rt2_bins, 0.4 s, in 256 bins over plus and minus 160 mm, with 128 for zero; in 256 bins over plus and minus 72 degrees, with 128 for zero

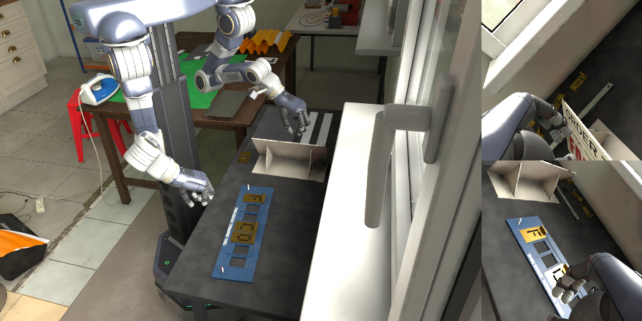R 305 -236 851, 0 1 -100, 50 87 0, 20, tips 15 29 124, 23 64 126, 6 65 125, -10 40 66, -21 39 59. L 334 199 886, 13 6 -99, -97 -19 -14, 21, tips 15 -29 124, 24 -64 126, 6 -65 126, -10 -40 66, -22 -39 59. Base. Camera 1010 -740 1579, -58 57 -57, 73 67 -7

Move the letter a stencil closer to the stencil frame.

0 128 128 128 128 128 128 200 128 128 128 128 128 128 128 128 128 128 128 128 128 128 128 172 191 80 127 131 108 200 128 128 128 128 128 128 128 128 128 128 128 128 128 128 128 128 128 128
